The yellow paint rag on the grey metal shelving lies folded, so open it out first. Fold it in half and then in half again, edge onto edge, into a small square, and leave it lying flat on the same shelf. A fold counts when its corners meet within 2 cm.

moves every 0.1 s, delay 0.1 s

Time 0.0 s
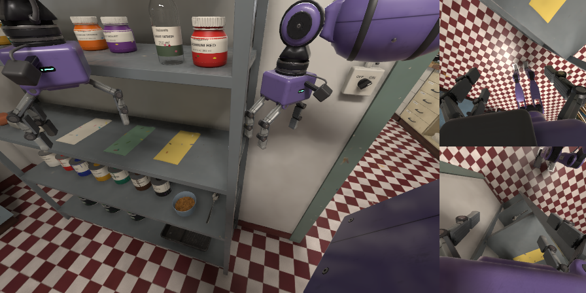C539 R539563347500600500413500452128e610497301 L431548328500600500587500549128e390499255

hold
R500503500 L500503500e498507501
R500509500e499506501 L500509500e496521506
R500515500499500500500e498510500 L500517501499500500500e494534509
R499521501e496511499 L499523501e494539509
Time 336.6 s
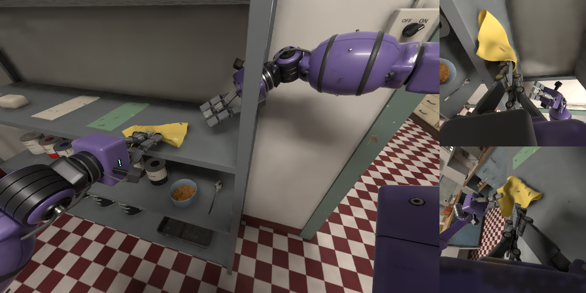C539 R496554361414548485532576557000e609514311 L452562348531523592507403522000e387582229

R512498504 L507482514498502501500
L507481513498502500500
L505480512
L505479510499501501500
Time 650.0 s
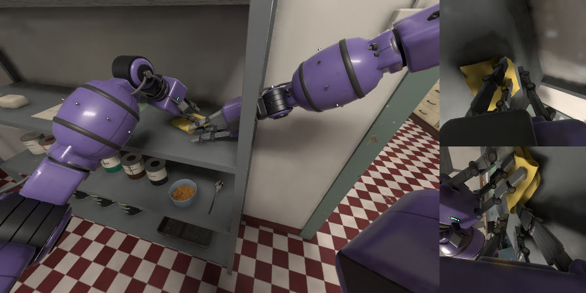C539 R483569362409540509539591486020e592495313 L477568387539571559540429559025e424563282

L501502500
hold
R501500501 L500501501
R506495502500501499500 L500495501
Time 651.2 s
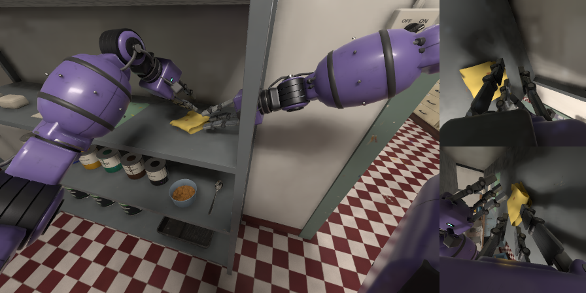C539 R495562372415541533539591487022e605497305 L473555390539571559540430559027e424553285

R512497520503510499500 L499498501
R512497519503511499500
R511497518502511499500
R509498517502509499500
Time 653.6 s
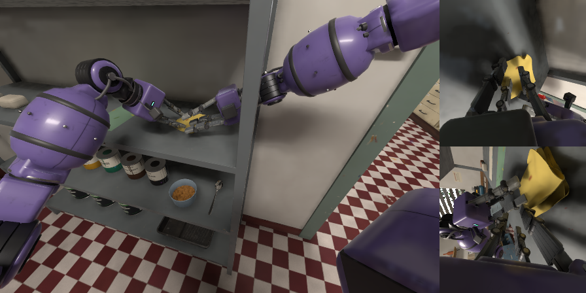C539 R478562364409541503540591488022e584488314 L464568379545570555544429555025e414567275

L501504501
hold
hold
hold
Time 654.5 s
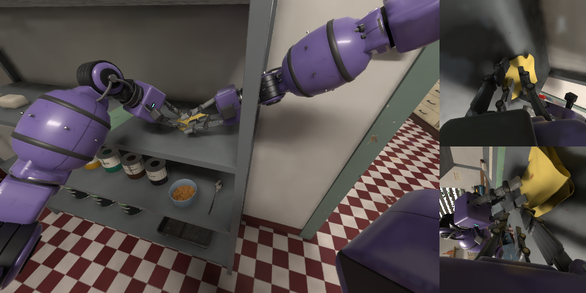C539 R478562364409541504540591488022e584488314 L464569379545571555545429555025e415567275

R496504503
R497505502
R499506501
R500507500
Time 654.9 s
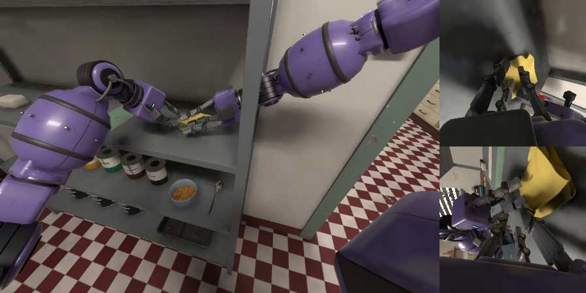C539 R477564365409541504540591488022e582490315 L464569379545571555545429555025e415567275

R500507500
R499506498500499500500
R498505497500498500500
R497504495500497500500
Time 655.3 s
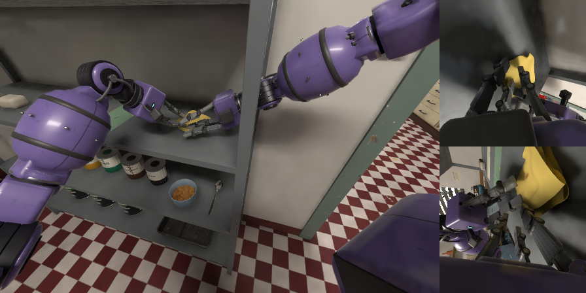C539 R477567364409541503540591488021e582491316 L464569379545571555545429555025e414567275

R497503494500496500500
R497503494500496500500
R496502494499497500500e498502502
Re500501501
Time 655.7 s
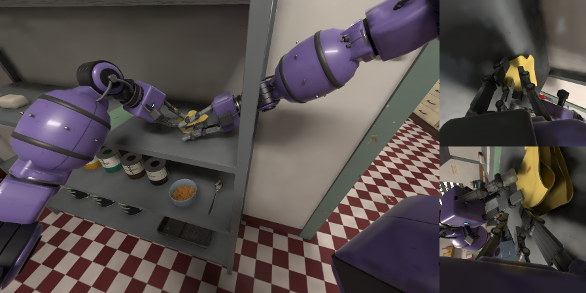C539 R475568362409540498540591491021e580491317 L464569379545571555545429555025e414567275

hold
R500501500
hold
hold
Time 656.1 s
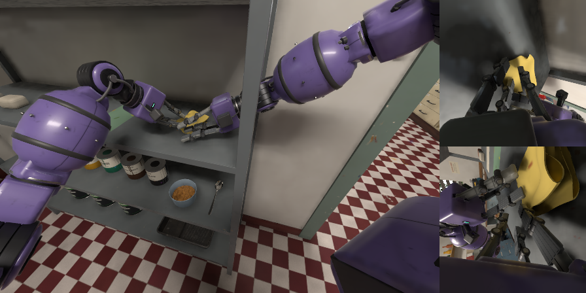C539 R475568361409540497541591490021e580492317 L464569379545571555545429555025e414567275

R499501499
hold
R499502499
R499503499
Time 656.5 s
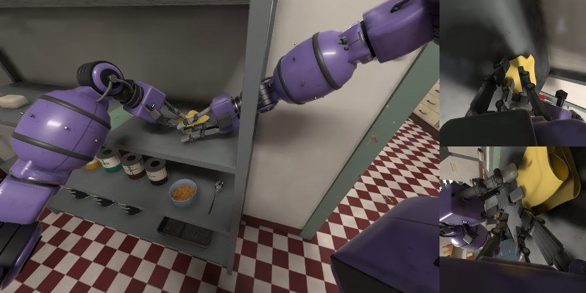C539 R475568361409540497541591490021e580492317 L464569379545571555545429555025e414567275

R499503499
R499503500 L500501500
L500497500
L499491500
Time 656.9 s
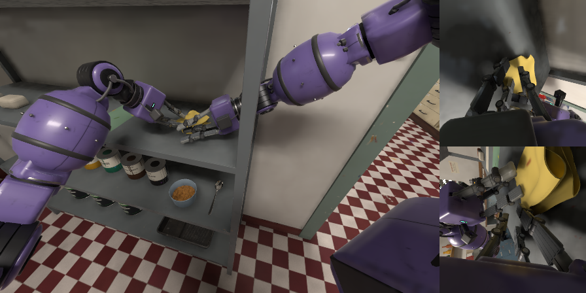C539 R475569361409540497540591490020e580492318 L464569379545571555545429555025e414567275

R500501500 L499487500
L498486500500499500500e501494504
L498487500500498500500e501495503
L498487500500497500500e499493502
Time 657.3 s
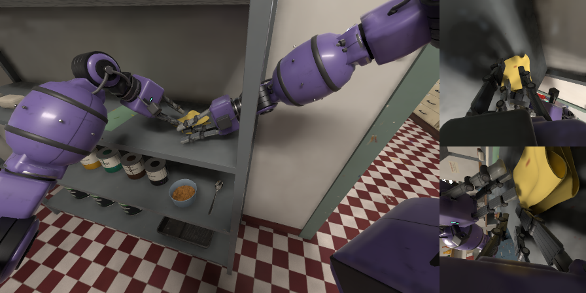C539 R475569361409540497540591490020e580492318 L463564379544571555544429556027e414564276

L497486500500497500500e499492502
L497488500500498501500e500494502
L498493500500498500500
L499498500500499500500
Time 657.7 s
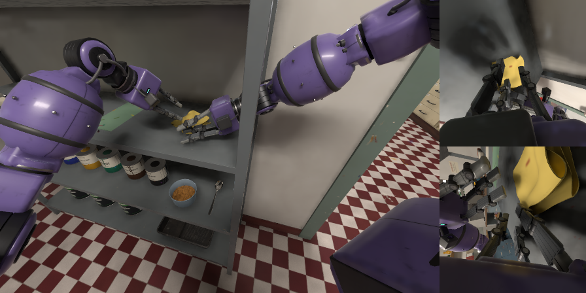C539 R475569361409540497540591490020e580492318 L462558379542571557542429557027e414561277

hold
hold
L502506501500501500500
L503512501500502500500
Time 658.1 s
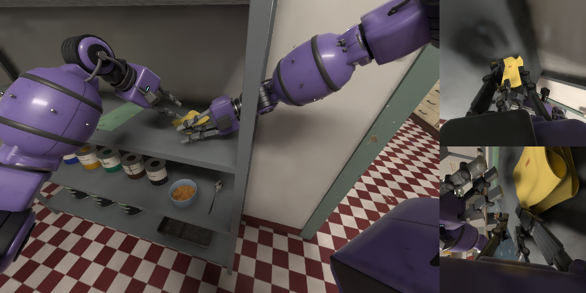C539 R475569361409540497540591490020e580492318 L462558379542571557542429557027e414562277

L503515501500503500500
L502514501500503500500
L502514501500502500500
L502514501
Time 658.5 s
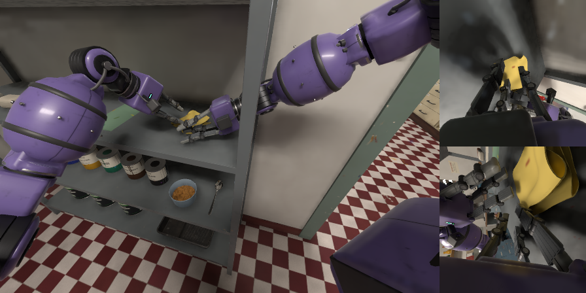C539 R475569361409540497540591490020e580492318 L464564379544571555544430555027e415565276

L502513501500501500500
R500499500 L501511500
R503493499 L501509500
R507487499501501500500
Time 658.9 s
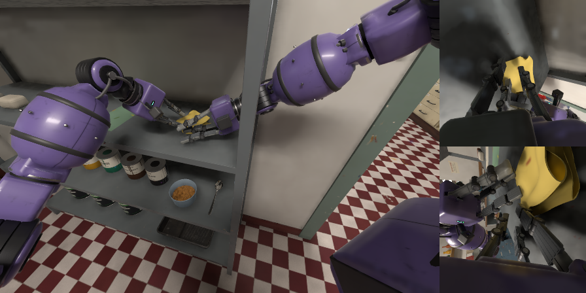C539 R475569361409541497541591490020e581492317 L464569379544571555545429555025e415567275

R514484500501503500500
R521486500501506500500
R524491503502508500500
R525496507503509499500
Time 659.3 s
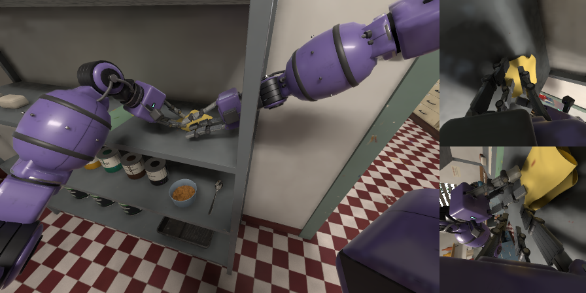C539 R482563360409541504540591489022e593491311 L464569379544571555545429555025e415567275

R524499511504510499500
R523500515504510499500
R521502518504511499500
R519504521505511499500
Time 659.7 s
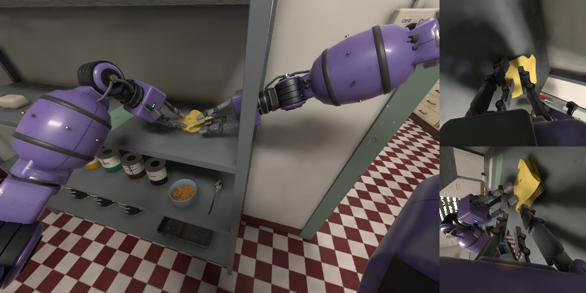C539 R493562366411541521540591488022e604495305 L464569379544571555545429555025e415567275

R516506523505511499500
R513507524505512498500
R510507522504511498500
R507506518503509499500
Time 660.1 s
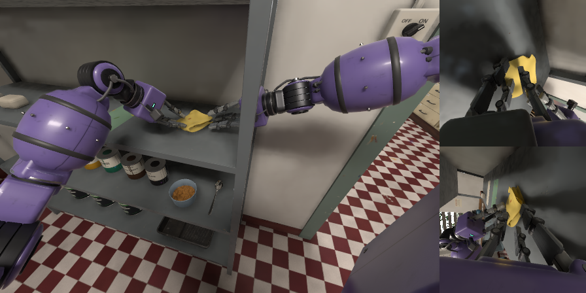C539 R499565375417541539540591489022e610503305 L464569379544571555545429555025e415567275

R504504511
hold
hold
hold
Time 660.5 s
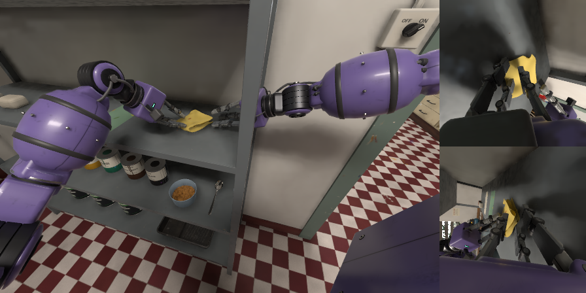C539 R501566379420540544539591488022e611506305 L464569379544571555545429555025e415567275

R503495502500501500500 L498501495
R505489503500502500500 L497501489
R502488504500503500500 L496501486
R498491505500504499500 L495501486
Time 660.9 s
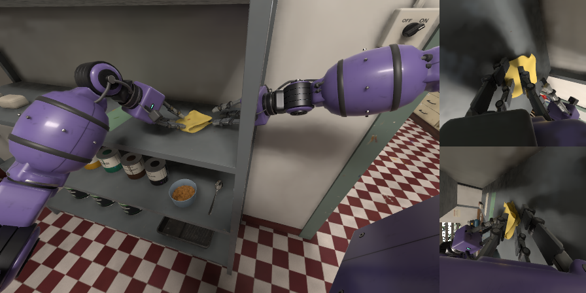C539 R502563380421540546539591487022e611503304 L464569376544571555545429555025e412569273

R494494509500505499500 L495501487
R491497511500506500500 L496501486
R489499511500506501500 L496501486e495507493
R488499510500505501500 L496501488
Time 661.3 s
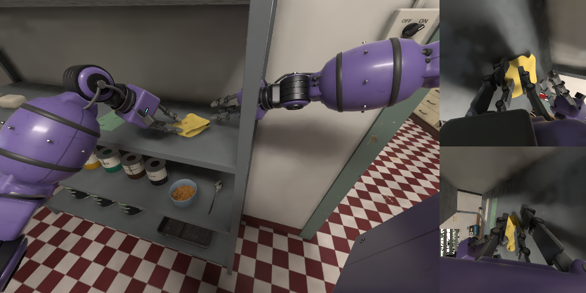C539 R499561384425541552538591484022e611510307 L462569370544571555545429555025e409571269

R488502510500503500500 L498501493
R486502509
R486504508500501500500
R486504507500502500500
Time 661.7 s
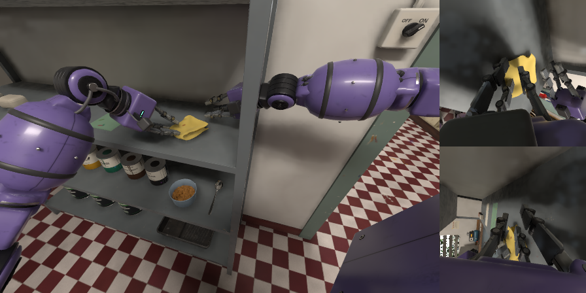C539 R493561388427541555538591482022e611528313 L461569368544571555545429555025e408572268

R486504507
R488504506500501500500
R493502504
hold
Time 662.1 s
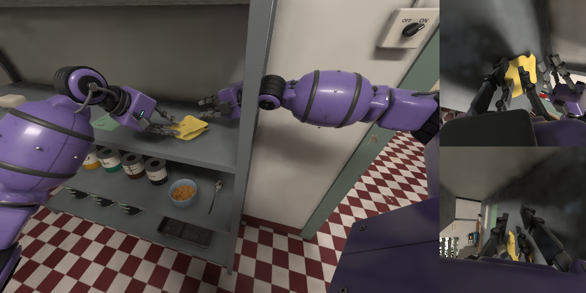C539 R488563390428541556538591481022e607537317 L461569368544571555545429555025e408572268

hold
R500500500
R499500500
R497502501
R495505502
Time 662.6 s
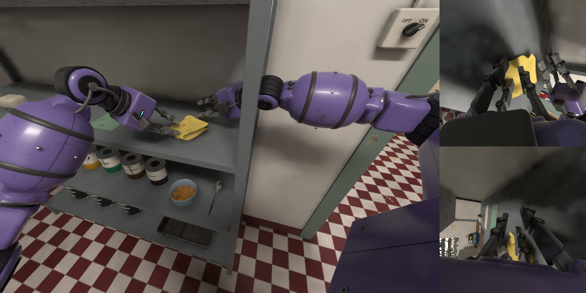C539 R488563391428541556537591482022e607538317 L461569368544571555545429555025e408572268

R494506502500499500500
R493505501
R494504498
R495504496
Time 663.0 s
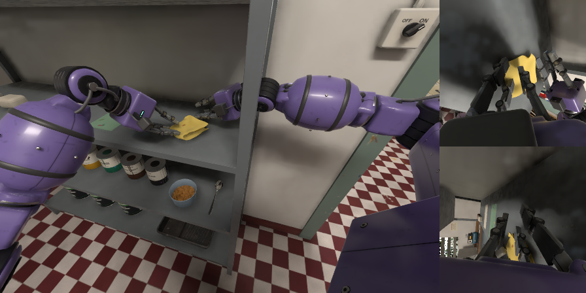C539 R485565391428541555538591482022e605541319 L461569368544571555545429555025e408572268

R498505497
R500507498
R501508498
R502508498
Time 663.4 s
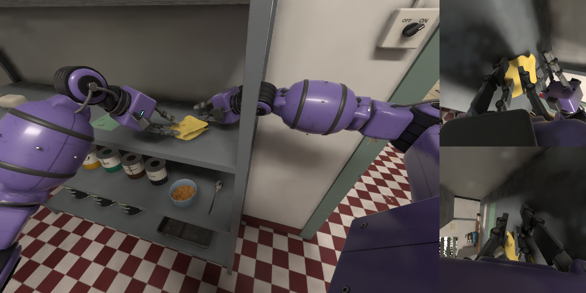C539 R484567390428541556538591482021e605543318 L461569368544571555545429555025e408572268

R501506499500499500500
hold
hold
L501493501
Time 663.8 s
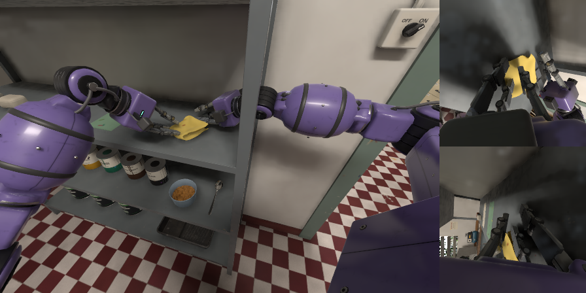C539 R484569389427541555537591482020e605543318 L461569368544571555545429555025e408572268

L503486501
L508485503500499500500
L513489505500498500500
L515492506500497500500
